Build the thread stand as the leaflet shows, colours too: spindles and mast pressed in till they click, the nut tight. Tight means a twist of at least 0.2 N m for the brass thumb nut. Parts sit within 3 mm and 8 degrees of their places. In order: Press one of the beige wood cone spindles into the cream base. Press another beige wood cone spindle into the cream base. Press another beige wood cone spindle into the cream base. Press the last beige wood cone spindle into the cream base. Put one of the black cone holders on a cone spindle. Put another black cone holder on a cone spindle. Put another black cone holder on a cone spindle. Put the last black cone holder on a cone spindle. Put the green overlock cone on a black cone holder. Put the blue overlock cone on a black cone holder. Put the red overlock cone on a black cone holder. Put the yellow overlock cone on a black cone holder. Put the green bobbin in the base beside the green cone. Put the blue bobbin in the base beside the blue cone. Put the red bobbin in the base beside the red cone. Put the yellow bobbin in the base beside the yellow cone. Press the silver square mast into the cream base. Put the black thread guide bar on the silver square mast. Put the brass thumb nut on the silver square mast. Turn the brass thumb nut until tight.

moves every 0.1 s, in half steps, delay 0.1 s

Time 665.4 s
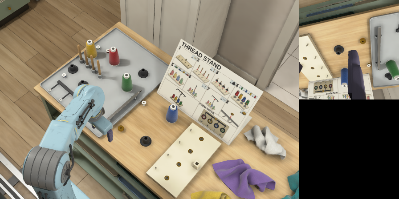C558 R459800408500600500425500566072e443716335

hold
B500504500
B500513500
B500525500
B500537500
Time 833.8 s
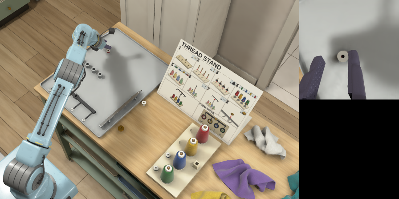C558 R460852551552579533554500416036e431783458

R500520500
R500510500
hold
hold
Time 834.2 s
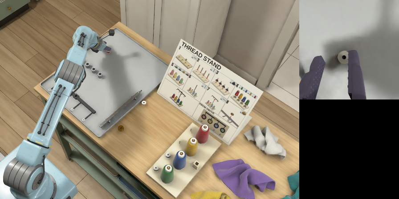C558 R460856552551579534555500417036e431786459

R502518500
R504534499
R502536502
R498524502
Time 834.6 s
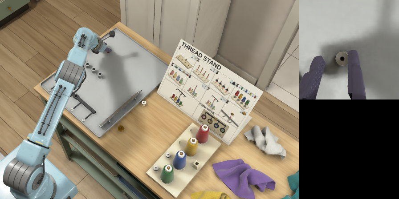C558 R460860552551579534555500417036e431788459

hold
R500504500
hold
hold
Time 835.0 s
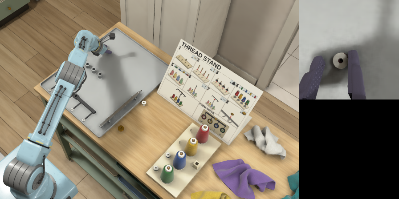C558 R460863552551579534555500417036e431790460

R500500500500500500464
hold
hold
hold
hold
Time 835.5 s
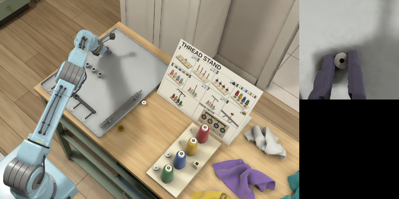C558 R460863552551579534555500417020e431790460

hold
R500498500
R500482500
R500468500
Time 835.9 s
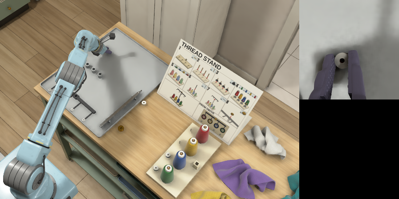C558 R460863552551579534555500417019e431790460

R500466500
R500474500
R500488500
R500496500
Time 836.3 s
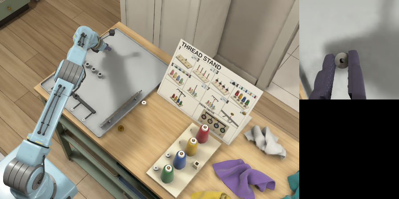C558 R460856552551579534555500417019e431786459

hold
hold
R515494481500504500500
R534488460500510500500
R555486436500516500500e535458466
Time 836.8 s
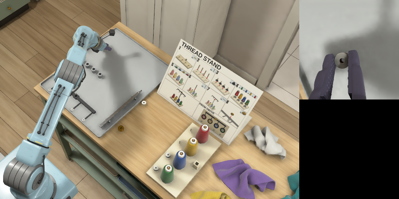C558 R461856551552579533554500416019e431785458

R564494421500520500500e542456459
R571496413500522500500
R573496413500522500500
R571496415500522502500
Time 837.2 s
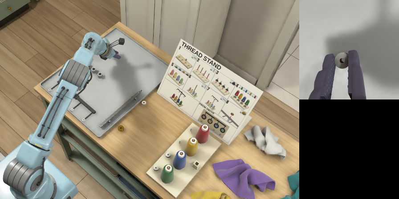C558 R475854535556579526542500409019e439775450

R573496415498524500500
R571496415498524500500
R569496414500522500500e536476458
R571494413500522500500
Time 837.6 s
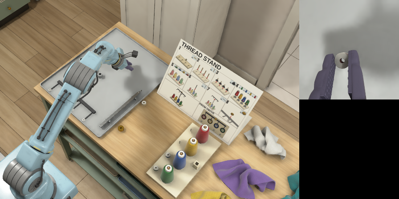C558 R491853516559579515525500403019e446768441

R571496413500522500500
R569496414500522500500
R570496410500522500500
R571496412500522500500
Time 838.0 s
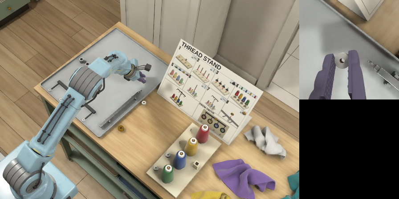C558 R507852496561579506509500400019e453763432

R569498412498524500500e534494460
R569498414498522500500
R569498414500522500500
R569498414500522500500
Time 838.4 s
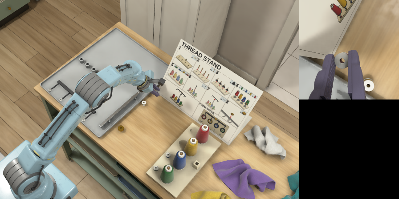C558 R522851477561579495492500400019e460761423

R569496414500522500500
R571496413500522500500
R571496413500522500500e534510458
R569498414500522500500
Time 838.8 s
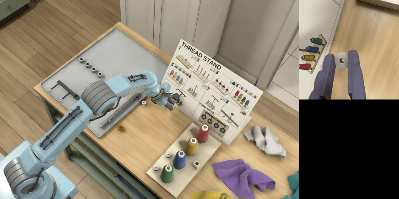C558 R538851458559579485475500403019e466761415

R566498418500522500500
R561498425500520498500
R549502439500514500500
R528512463500508500500
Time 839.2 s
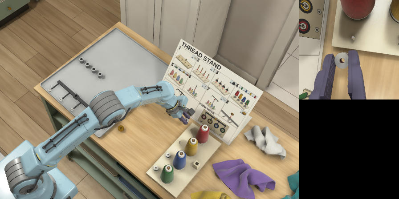C558 R552850440556579475459500409019e473765408

R512520484
R502514500
hold
R500500500500502500500
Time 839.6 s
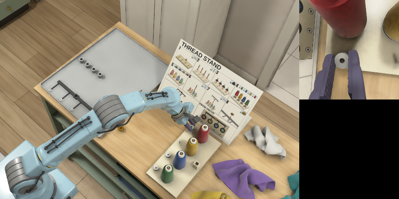C558 R556853435555579473456500410019e475767406

hold
hold
R500504500
R500510500
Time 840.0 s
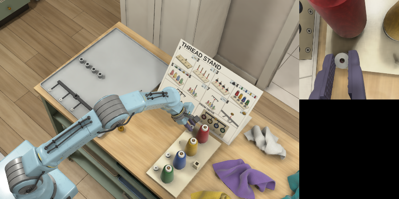C558 R556853435555579473455500411019e475768406

R500512500
R500510500
R500506498
R500506500
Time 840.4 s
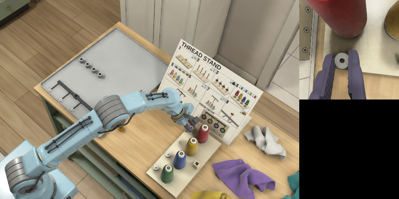C558 R556855435555579473455500411019e476769407

R500504500
hold
hold
R500508500
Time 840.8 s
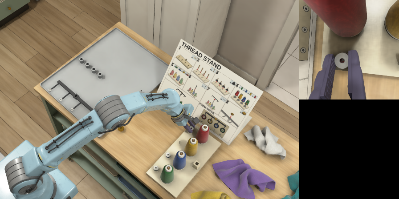C558 R556856435555579473455500411019e476769407

R500516500
R500518500
R500512500
R500506500
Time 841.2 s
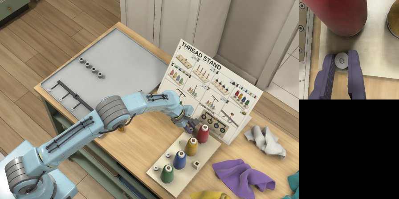C558 R556859435555579473455500411019e477770408

hold
hold
R500502500500500500517
hold
hold
